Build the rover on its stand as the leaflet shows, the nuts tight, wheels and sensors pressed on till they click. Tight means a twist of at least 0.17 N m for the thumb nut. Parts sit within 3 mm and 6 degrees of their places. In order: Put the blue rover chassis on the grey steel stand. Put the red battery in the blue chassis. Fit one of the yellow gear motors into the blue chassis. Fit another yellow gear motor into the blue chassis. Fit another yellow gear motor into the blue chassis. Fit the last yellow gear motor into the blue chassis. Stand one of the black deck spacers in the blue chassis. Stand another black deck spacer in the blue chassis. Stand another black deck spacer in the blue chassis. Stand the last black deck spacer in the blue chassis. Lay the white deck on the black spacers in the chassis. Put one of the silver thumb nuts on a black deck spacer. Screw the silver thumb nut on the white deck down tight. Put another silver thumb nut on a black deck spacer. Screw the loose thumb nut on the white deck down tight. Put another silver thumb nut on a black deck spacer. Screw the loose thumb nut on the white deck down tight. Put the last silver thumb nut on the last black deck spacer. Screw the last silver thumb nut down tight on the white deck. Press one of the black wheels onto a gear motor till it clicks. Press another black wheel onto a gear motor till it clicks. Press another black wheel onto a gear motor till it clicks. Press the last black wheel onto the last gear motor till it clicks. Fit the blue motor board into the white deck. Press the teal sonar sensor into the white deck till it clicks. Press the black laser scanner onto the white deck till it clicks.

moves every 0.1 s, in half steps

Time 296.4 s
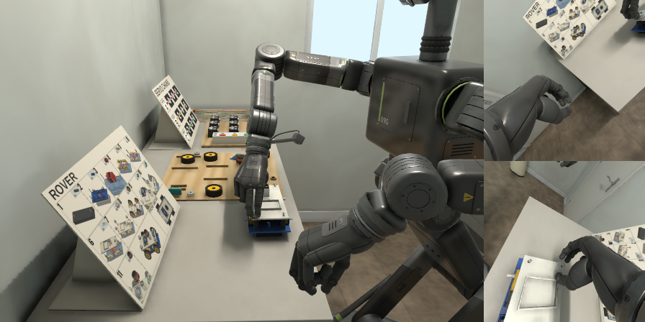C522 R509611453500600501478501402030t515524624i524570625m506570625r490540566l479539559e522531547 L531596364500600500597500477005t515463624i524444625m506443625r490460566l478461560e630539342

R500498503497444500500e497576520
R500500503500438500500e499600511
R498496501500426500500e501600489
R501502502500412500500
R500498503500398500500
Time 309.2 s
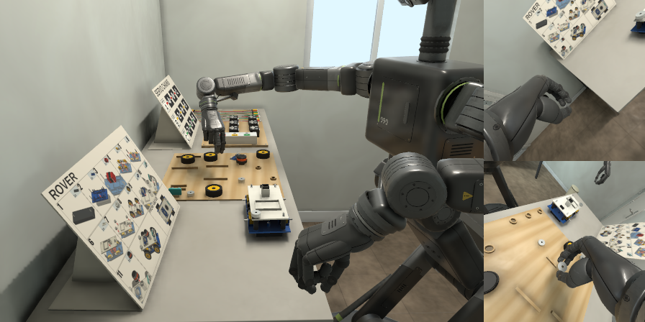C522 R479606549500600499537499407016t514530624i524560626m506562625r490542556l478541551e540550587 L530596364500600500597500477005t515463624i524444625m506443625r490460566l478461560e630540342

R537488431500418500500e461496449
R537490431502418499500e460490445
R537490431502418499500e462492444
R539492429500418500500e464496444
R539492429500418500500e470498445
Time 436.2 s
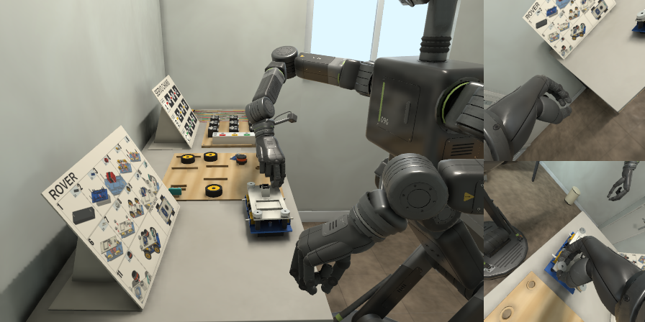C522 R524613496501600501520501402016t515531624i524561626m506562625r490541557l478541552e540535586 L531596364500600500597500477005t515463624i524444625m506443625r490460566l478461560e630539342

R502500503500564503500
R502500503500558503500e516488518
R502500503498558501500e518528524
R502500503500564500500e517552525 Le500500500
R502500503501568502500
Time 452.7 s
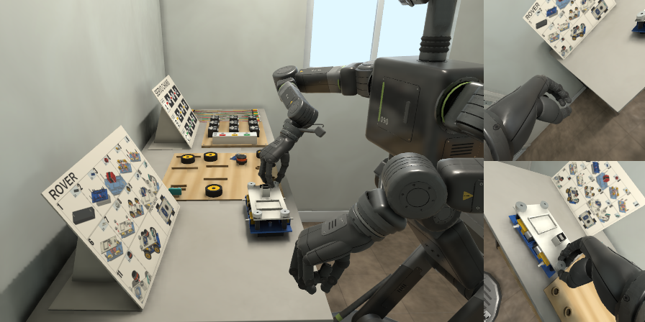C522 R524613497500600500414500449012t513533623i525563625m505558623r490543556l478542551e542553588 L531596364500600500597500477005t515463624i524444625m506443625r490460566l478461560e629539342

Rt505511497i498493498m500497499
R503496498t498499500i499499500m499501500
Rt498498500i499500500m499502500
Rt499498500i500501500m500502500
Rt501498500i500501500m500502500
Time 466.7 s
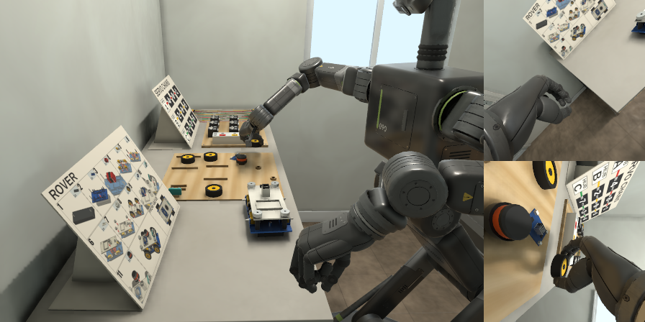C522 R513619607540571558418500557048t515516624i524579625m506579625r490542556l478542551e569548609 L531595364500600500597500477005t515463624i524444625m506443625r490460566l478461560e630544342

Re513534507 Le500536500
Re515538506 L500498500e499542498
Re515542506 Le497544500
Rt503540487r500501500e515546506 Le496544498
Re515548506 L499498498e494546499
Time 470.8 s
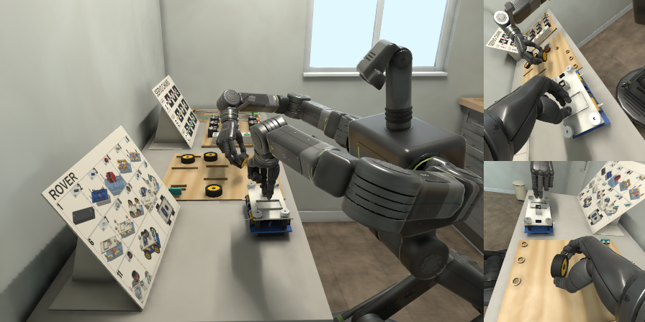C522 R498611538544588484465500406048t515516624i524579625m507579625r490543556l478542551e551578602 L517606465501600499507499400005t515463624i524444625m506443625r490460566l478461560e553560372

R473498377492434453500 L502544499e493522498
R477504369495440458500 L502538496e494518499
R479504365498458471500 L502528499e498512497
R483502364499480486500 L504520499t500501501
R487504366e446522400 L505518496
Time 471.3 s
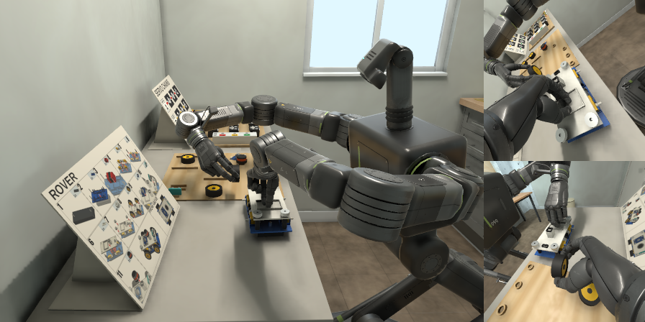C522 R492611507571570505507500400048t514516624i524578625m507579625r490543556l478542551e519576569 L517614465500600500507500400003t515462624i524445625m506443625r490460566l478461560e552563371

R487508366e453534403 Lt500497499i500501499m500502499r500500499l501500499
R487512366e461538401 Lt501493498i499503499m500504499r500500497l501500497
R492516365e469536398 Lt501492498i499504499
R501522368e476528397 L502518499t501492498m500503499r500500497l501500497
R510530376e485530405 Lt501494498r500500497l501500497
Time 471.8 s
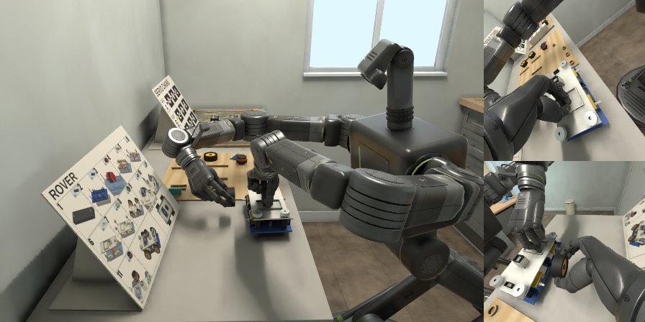C522 R490615473571570505507500400048t514516624i524578625m507579625r490543556l478542551e510585544 L517614464500600500507500400000t515458623i523447624m506447624r490460563l479461557e552563371

R527540404e492536438 Lt501497499i500499500
R536546435 Lt501500500m500499500r500500497l500500498
R527532469t506540487 Lt500501501i500498501m500499501r500499498l500499498
L503516500t500502501m500499501l500499499
Lt500500501r500498500
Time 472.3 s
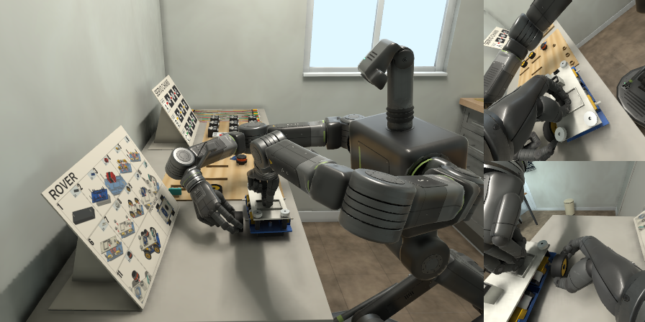C522 R495624458571570505507500400048t515516624i524579625m507579625r490543556l478542551e509591536 L517614464500600500507500400000t515457622i523448624m506446624r490459559l479460553e552563371

Lt500501501
Lt500502501m500499501l500500501
Lt500503501i501497501m500498501r499500501
Lt500504501r500501502l500500502
R501496504 Lr500501503
Ll501501502
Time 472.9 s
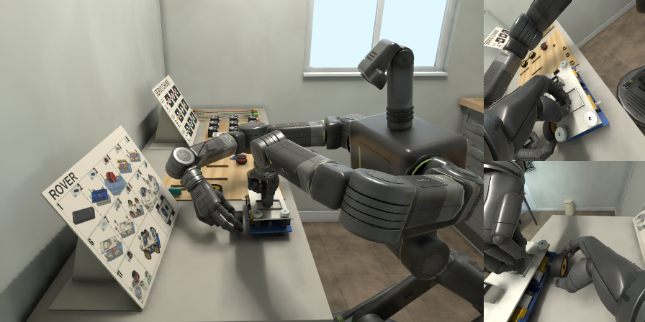C522 R495623458571570505507500400048t515516624i524579625m507579625r490543556l478542551e509591536 L517614464500600500507500400000t515458622i523447624m506446624r490459562l478460556e552563371

Lr500500502
Lt500504501l500500502
Lr500500501l500500501
hold
R503498500 Lt500500501i500498501m500499501
R508496501 Lt500498500i500499501m500501500r500500498l500499498
R511496501 Lt501497500r500500497
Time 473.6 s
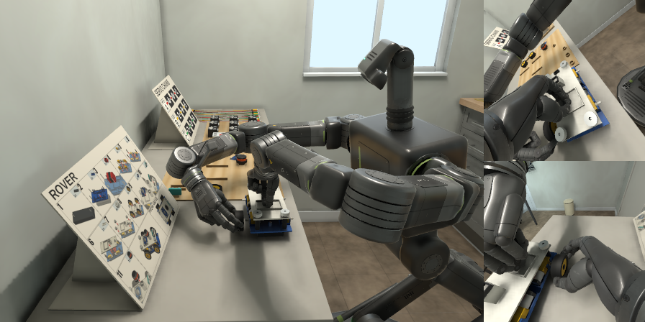C522 R496623458571570505507500400048t515516624i524579625m507579625r490543556l478542551e509591537 L517614464500600500507500400000t515458623i523448624m506447624r490459562l478460556e552563371

Lt500499500m500499500l501499498
R506498501 Lt500501500i501498500r500499497l500499498
R507498500 Lt500502501i501497501r500499499l500500499
R508498501 Lt500503501m500499501
R508498501 Lt500502501r500500501l501501501
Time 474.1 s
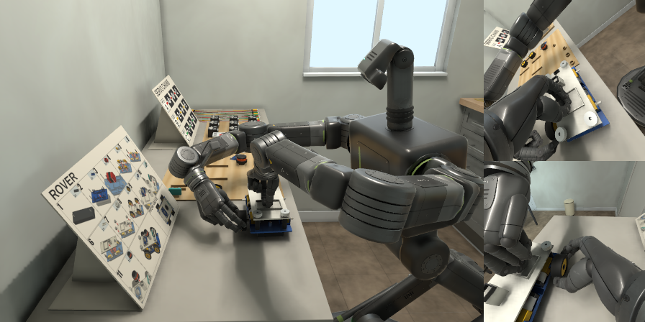C522 R497623458571570505507500400048t515516624i524579625m507579625r490543556l478542551e509591538 L517614464500600500507500400000t515458623i523448624m506446624r490458560l478460555e552563371

R510498503
R512498503 Lt500503501r500501502
R510498503 Lm500498501l500500501
Lt500504501i501496501
Lr499500501l500500502
Lr499500502
Lt500501501i500498501m500499500r500500501
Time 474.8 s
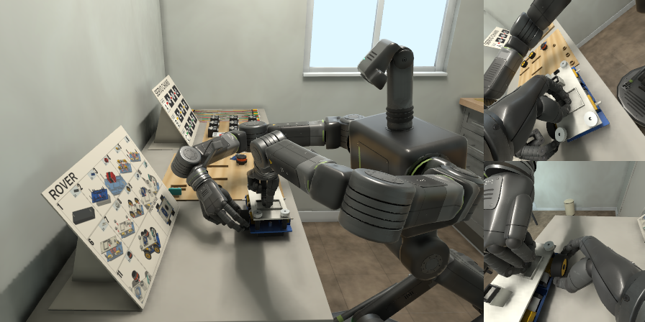C522 R499623459571570505507500400048t515516624i524579625m507579625r490543556l478542551e510591540 L517614465500600500507500400000t515458622i523447624m506446624r490459563l479460557e552563371

R503500500 Lt500496499i500500501m500501499r500500498l500500498
R508500501 Lt501495499i500501500m500502499
R514502502 Lr500500497
R517502502 Lt501498499i500499500m500500501r500500497l501499498
R521504501 Lt500500501i500498501m500499501l501499498
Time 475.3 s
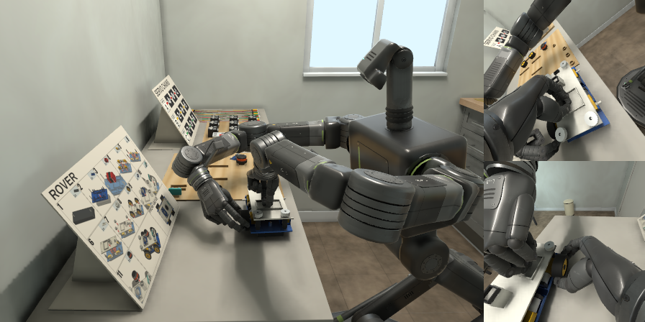C522 R500623459571571504506500400048t514516624i523579625m507579625r490543556l478542551e510591541 L517614465500600501507501400000t516457622i523448624m506447624r490459559l479459554e552563371

R522504503 Lt500502501m500499501r500499498l500499498
R525506503 Lm500498501r500499500l500500499
R527506502t506540488m499479494 Lt500503501i500497501r500499501l500501501
R527508502500496497500 Lt500504501r500500503l501501502
Lm500498501l501501503
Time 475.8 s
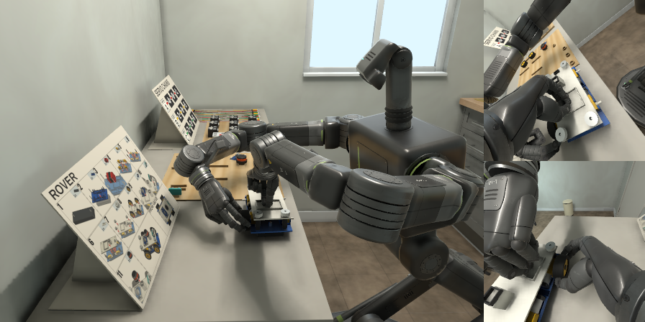C522 R500623459570571503505500400048t511516624i523579625m505579625r490543556l478542551e510591543 L517614465500600500507500400000t516457622i523447624m506446624r490459560l479460554e552563371

R524508502 Li501497501r500501503
R516506501 Ll500500502
R508504501 Lt500501501i500498501m500499501r499500500l500499500
R500504500 Lt500499500i500499501r500499498l500499499
R496502501 Lm501500500r500500497l500500498
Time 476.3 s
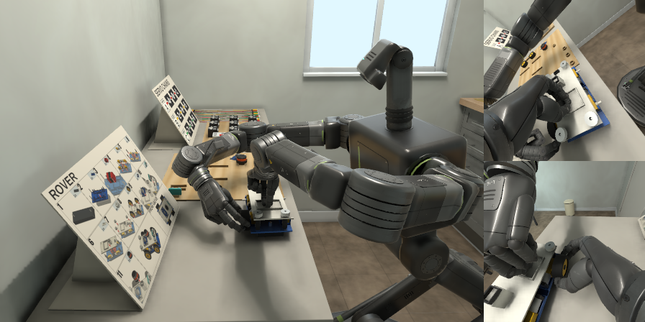C522 R500623458571570504506500400048t513516624i523578625m506579625r490543556l478542551e510591541 L517614465500600500507500400000t516457622i523447624m506446624r490459562l479460556e552563371

R493500500 Lr500499497l500500498
R493500500 Lt500501501i501498501m500499501
R493500500t503540487 Lt500502501i501497501m500498501r500499500
Lt500503501r500501502l501500501
Lt500504501l501501502
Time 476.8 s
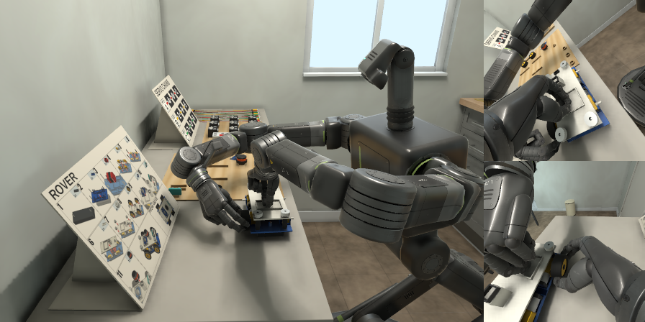C522 R499623458571570505507500400048t515516624i524578625m506579625r490543556l478542551e510592539 L517614465500600501507501400000t515457622i523447624m506446624r490459560l479460555e552563371

Lm500498501r500501502
Li501497501r500500502l500500502
R497500502t500521496i499490499m500490498 Lr500500502
R500500503t499500500i500499500m500499500 Lt500503501l500500501
R501498502t500499500i500501500m500501500 Lt500502501i500498501m500499500r500500499
Rt500499500i500501500m500501500 Lt500501501l500500499
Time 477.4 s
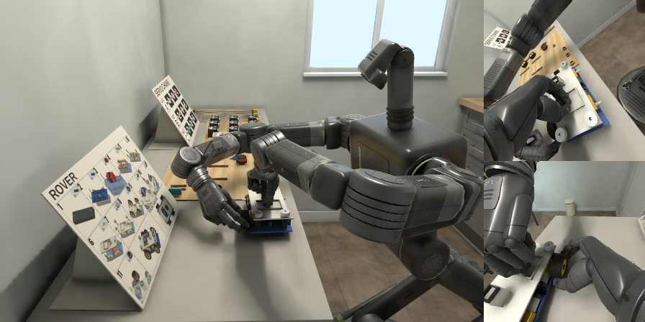C522 R499623458571570505507500400052t515513625i524580625m507580626r490543556l478542551e510592540 L517614465500600501507501400000t515457622i523447624m506446624r490459563l478460557e552563371

Rt500499500i500502500m500502500 Lt500500501r500500498l500499498
Rt500498500i500502500m500502500 Lr500499498l501499498
Rt500491500i499508500m500508500r500499502l500499503 Lr500499498l501500498
Ri500509500m500509500r500498506 Lt500502501
Rt500494500i500506500m500505500r500499505l501498506 Lt500503501m500499501
Rt500499500i500501500r500499503 Lt500504501i501498501r500501501l500500501
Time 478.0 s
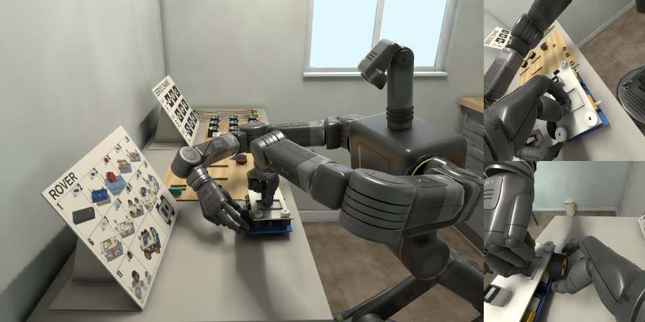C522 R499623458571570505507500400070t515505625i524590625m507589626r490541561l478540555e510592540 L517614464500600500507500400000t515456623i523447624m506445624r490458560l479460554e552563371

Ri500499500r500500502l500500503 Lt500505501i501497501r500501502l500500502
Rr500500502l500500502 Lr500501503
Ri500499500r500500502l500500502 Ll500501502
Rr500500502 Lt500503501i500497501
R502500499r500500502 Lt500500501i500498501m500500501r500500499l501500500
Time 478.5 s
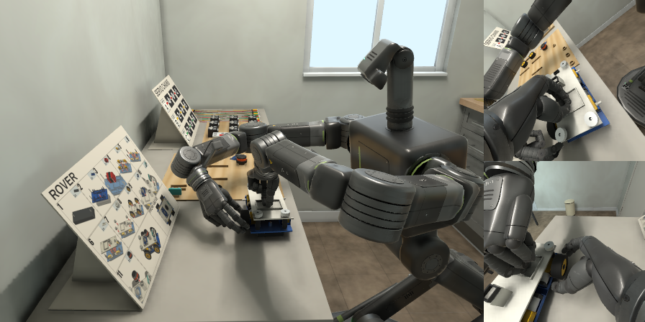C522 R499623459571570505507500400069t515505625i524588625m507589626r490541564l478540559e510592540 L517614465500600501507501400000t515457622i523447624m506446624r490460563l478461557e552563371

Rl500499501 Lt500499500i500499501m500501500r500499498l501499498
Rr500499501 Lt500498500r500500497
Rr500499501 Lt501500500r500500497l500500498
Lt500501501i501498501m500499501r499499498l500500498
R500494500 Lt500503501i501497501m500498501r499499500l500500499
R494472499e498480494 Lr500500502l500500501
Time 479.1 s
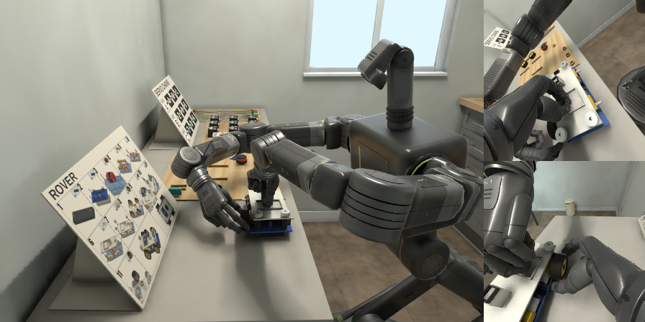C522 R499623458571570505507500400069t515505625i524588625m507589626r490540566l478539560e510592540 L517614465500600501507501400000t515457623i523447624m506446624r490459559l479460554e552563371

R488448504501500502500e498466494 Lt500504501l500500502
R484436528500502510500e500458520 Lr500500502l500500502
R483440556499506518500e507460555 Lm500498501r500500502l501500502
R479456594498508527500e516464593 Lt500505502
R476472620498508534500e531472615 Lr500501502
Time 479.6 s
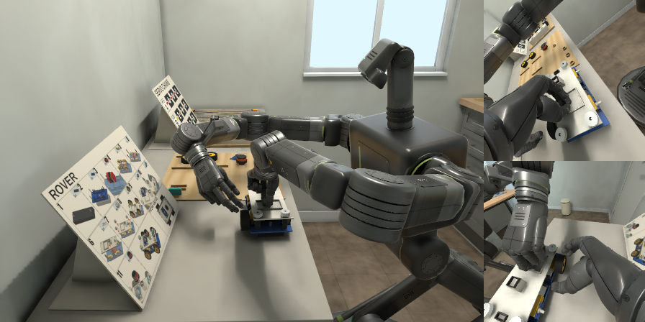C522 R495610468563578503504500400069t515505625i524588625m507589626r490540566l478539560e511583549 L517614465500600501507501400000t515457622i523447624m506446624r490459563l479460557e552563371

R475486631499510538500e541480622 Li501496501l500501501
R474486634500510543500e553482621
R477490631501510544500e561486615
R477494631503510546500e567492607 Ll500500501
R477496631503512546500e575496601 Li500498501
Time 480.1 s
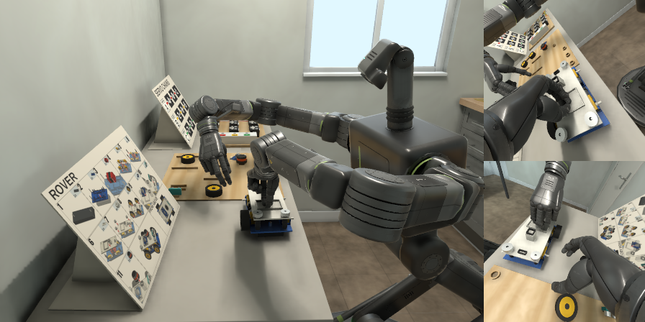C522 R488609498535594499496500400069t515505625i524588625m507589626r490540566l478539560e525579579 L517614465500600500507500400000t515457623i523446624m506446624r490460564l479461558e552563371

R477496631504512548500e583500595 Lt500504501
R477498631505512549500e586506585
R478500628506512551500e594508579 Ll500500499
R478504628508512550500 Lt500502501
R478504628509512548500 Lt500500501i500499500m500499500r500499498l501499498
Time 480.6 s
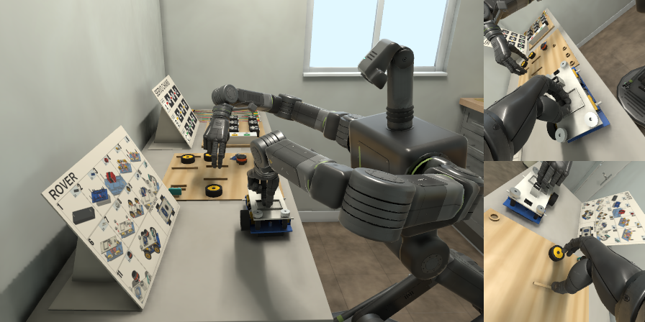C522 R480609534489599502484500401069t515505625i524588625m507589626r490540566l478539560e547580600 L517614465500600500507500400000t515458622i523447624m506446624r490460564l478461558e552563371

R478508628510512545500 Lt500499500m501500500r500500497l501499497
R476510627510512545500 Lr500500497
R476512627510510545500 Li500500501r500500497l500500498
R475514625511510544500 Lt500501501r500499498
R475520625512510541500 Lm499500500
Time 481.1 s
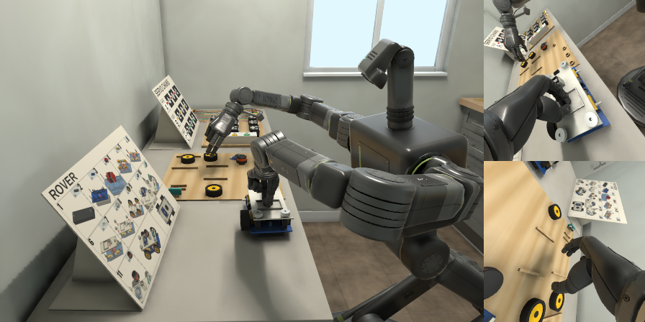C522 R473611567452587513474500403069t515505625i524588625m507589626r490540566l478539560e570583610 L517614465500600500507500400000t515458623i523447624m507446624r490459560l479460554e552563371

R476528620511510537500 Lm499499501
R480538601510510533500 Lt500502501i501498501
R485542575510508525500e536508508 Li501497501r500500501l500500501
R493528540507504515500 Lt500503501m500498501r500500502
R497510512 Lr500500502l500500502
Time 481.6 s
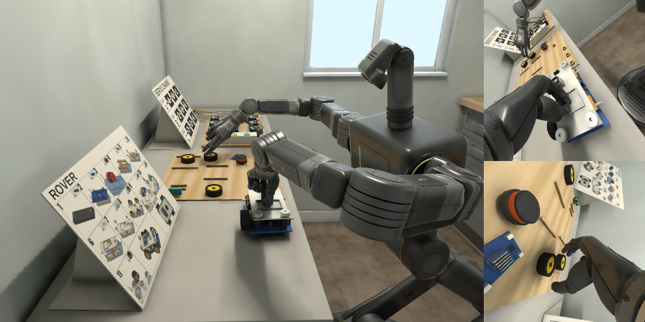C522 R468619590434571523468500405069t515505625i524588625m507589626r490540566l478539560e581584612 L517614465500600500507500400000t515458623i523447624m506446624r490459561l478460555e552564371

R500500500 Lt500504501r500500502
Lr500500502l501500502
hold
Lr500500502
hold
R498498494 Ll500501501
R497498492
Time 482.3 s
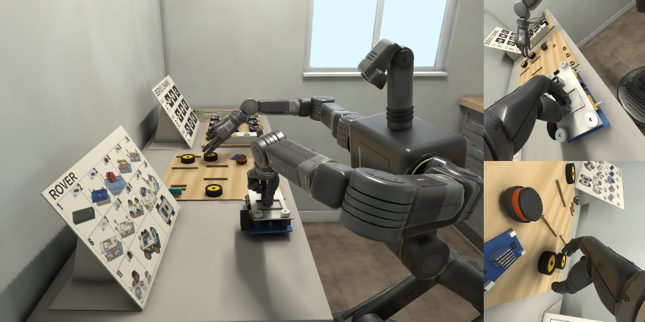C522 R468620590433571523467500405069t515505625i524588625m507589626r490540566l478539560e582584612 L517614465500600500507500400000t515458623i523447624m506446624r491459564l479460558e552564371

R498498494
hold
hold
R504518499
R507536500500502500500t500502500i500498500m500497500
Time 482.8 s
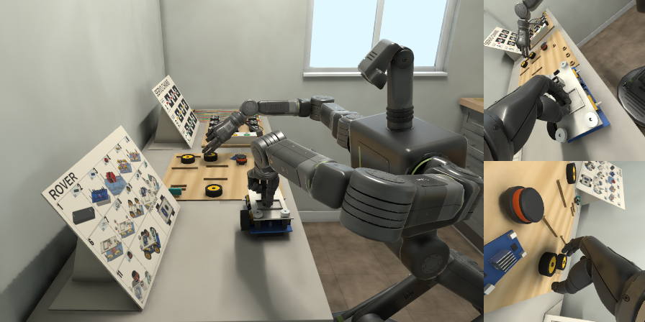C522 R468622590433571523467500405068t515505625i524588625m507589626r490540566l478539560e581584612 L517614465500600500507500400000t515458623i523447624m506446624r491459564l479461558e552564371

R507542500t500504500i500495500m500495500
R503532498m500495500
R500518497t500503500i500495500m500495500
Rt500503500i500495500m500494500
Rt500503500i500495500m500494500
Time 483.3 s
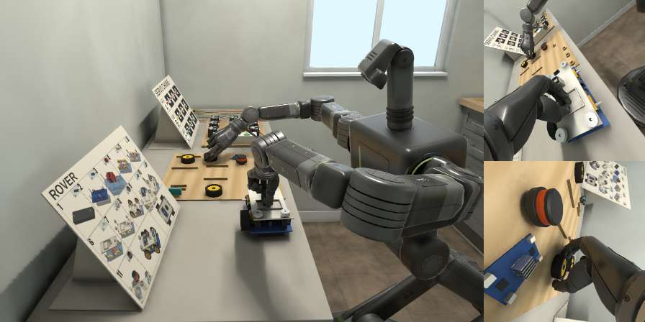C522 R468627590433571523467500406056t515510625i523581625m507580626r490540566l478539560e582584612 L517614465500600500507500400000t515458623i523447624m506446624r491459564l479461558e552564371

Rt500504500i500495500m500494500
Rt500504500i500495500m500494500
Rt500499500i500495500m500499499
Rt500500499i501500500m500498499
Rt501516498i500494499m499492497r500500499l501501499
Rt502532494i499487498m499485496r500500497l501500497
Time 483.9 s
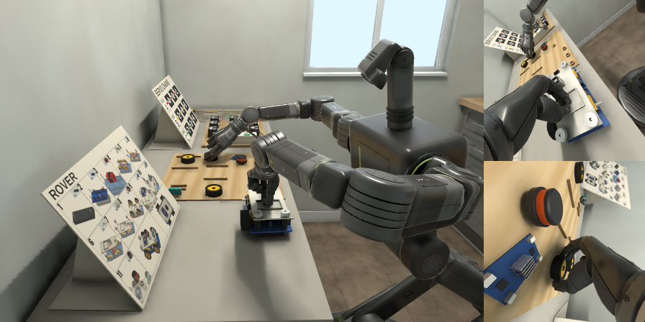C522 R468627590433571523467500406051t515511624i523577625m506577625r490540566l479539560e582584612 L517614465500600500507500400000t515458623i523447624m506446624r491459564l479461558e552564371

R499498498t503541489i498481495m499480493l501500497
R499484498r500500497l501500497
R499470498t503540489i499479495m500478493r500500497l501500497
R500472497r500500497
Rr500500497l500500498
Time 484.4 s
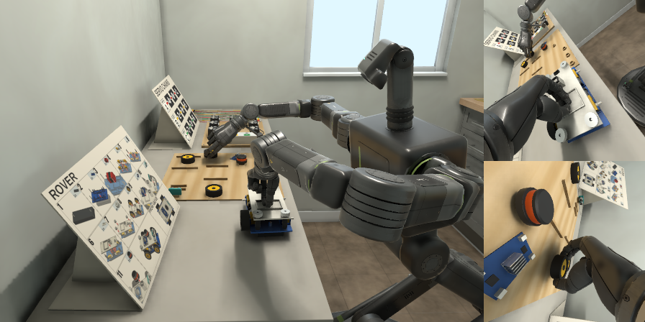C522 R468624590433571523467500406048t515513624i524576625m506576625r491540561l480539555e582584612 L517614465500600500507500400000t515458623i523447624m506446624r491459564l479461558e552564371

hold
Rt503541488r500501497l500501498
hold
R501488482498498494500
R502472453494494482500i497481496r499501499l500501499
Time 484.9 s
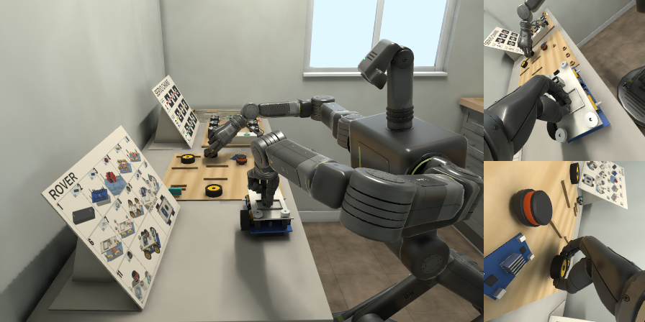C522 R469623589434572523467500406048t515513624i525576625m507576625r491541558l479540552e582584612 L517614465500600500507500400000t515458623i523447624m506446624r491459564l479461558e552564371

R502462418491492469500
R504460391488490459500
R505466372486488453500t504541488r500501499l500501499
R505470370487486450500
R507476368488486446500e389484457
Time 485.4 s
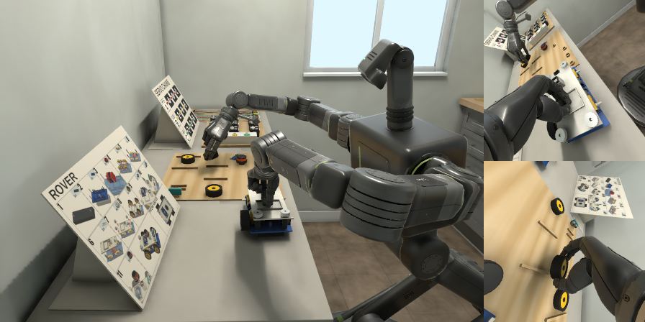C522 R471616562461592509476500403048t515513624i524576625m507576625r490542556l478542551e563584608 L517614465500600500507500400000t515458623i523447624m506446624r491459564l479461558e552564371

R509480367489486443500e386480444
R510482366489484440500
R513490366491484439500
R513492366492484440500
R516496367495484441500e400494400
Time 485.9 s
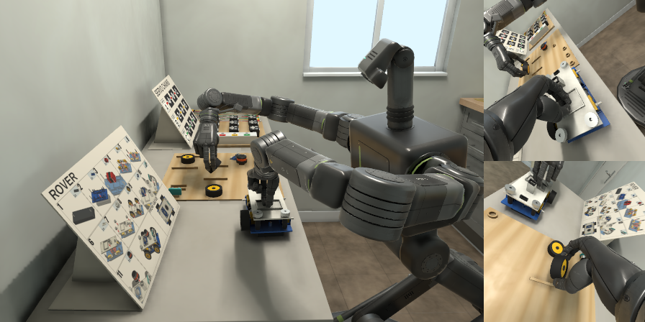C522 R475613529511599499489500401048t515513624i524576625m507576625r490542556l478542551e535580590 L517614465500600500507500400000t515458623i523447624m506446624r491459564l479461558e552563371

R520502366495484441500e411498394
R526508366499486443500e419506388
R535518372500486447500e437520395
R545528375501488449500e447530399
R552540397500490454500e465538421
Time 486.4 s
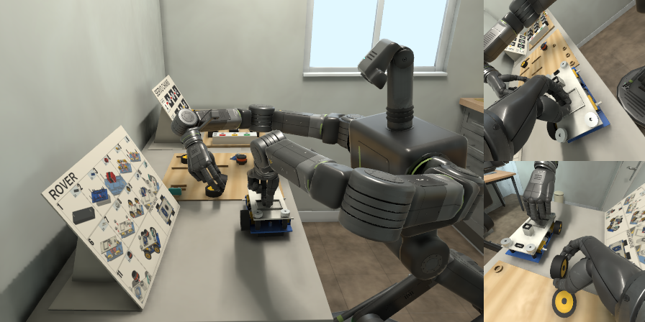C522 R484615497556583501502500400048t515513624i524576625m507576625r490542556l478542551e516583564 L517614465500600500507500400000t515458623i523447624m506446624r491459564l479461558e552563371

R559550429501490462500
R548542463500494474500
R527522486
R508504497
hold
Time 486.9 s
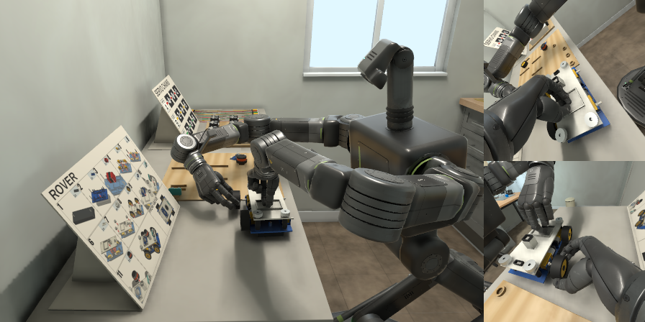C522 R493623487571570505507500400048t515513624i524576625m507576625r490542556l478542551e514590558 L517614465500600501507501400000t515458623i523447624m506446624r491459564l479461558e552563371

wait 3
R501498502
hold
R501498502
hold
hold
R506500498500500497500t505541488i498480495m499479494r500501499
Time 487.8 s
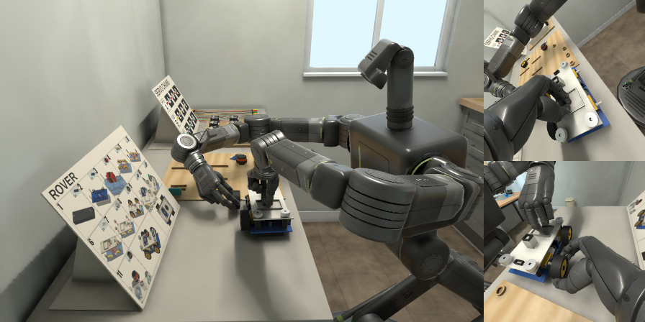C522 R493623487571571505507500400048t515513624i524576625m507576625r490542556l478542551e514590558 L517614465500600501507501400000t515458623i523447624m506446624r491459564l479461558e552563371

R509500495502500493500
R509500495
R508498497500498497500
R507498500
R507498500
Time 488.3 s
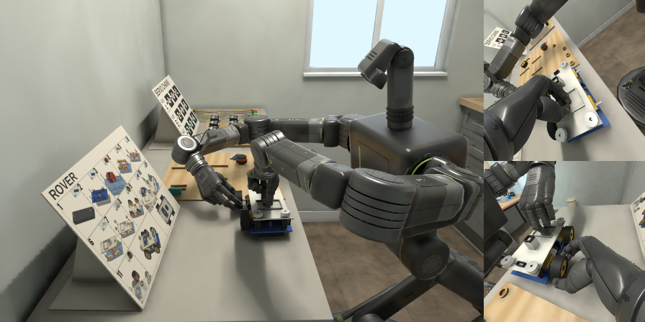C522 R495623487573568506508500400048t516513624i523576625m506576626r490543556l478542551e514590558 L517614465500600501507501400000t515458623i523447624m506446624r491459564l479461558e552563371

R507498500
R510498500
R511498501
R511498501
hold
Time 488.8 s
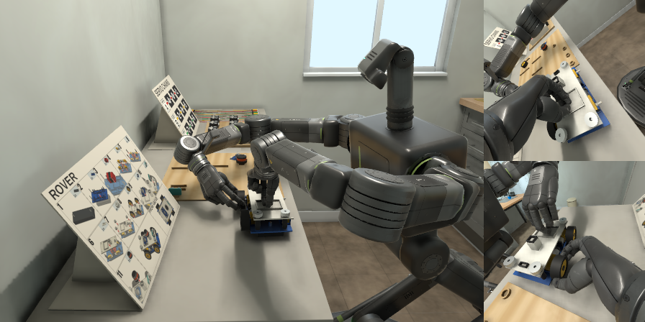C522 R497623487573568506508500400048t516513624i523576625m506576626r490543556l478542551e514591560 L517614465500600501507501400000t515458623i523447624m506446624r491459564l479461558e552563371

hold
hold
R510500500t503541488
R516502501
R518504501
R521504501
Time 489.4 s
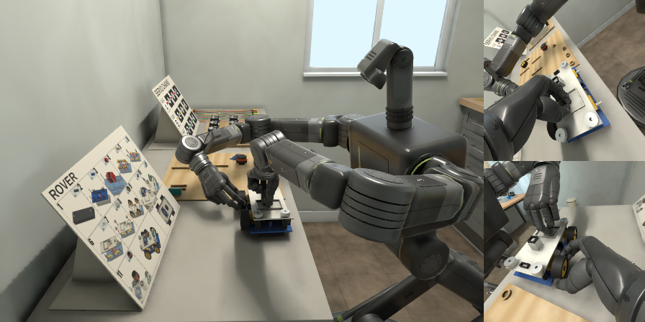C522 R498623487573569505507500400048t513513624i523576625m506576626r490543556l478542551e515591561 L517614465500600501507501400000t515458623i523447624m506446624r491459564l479461558e552563371

R524504502
R527506502
hold
R527508502500498497500
hold
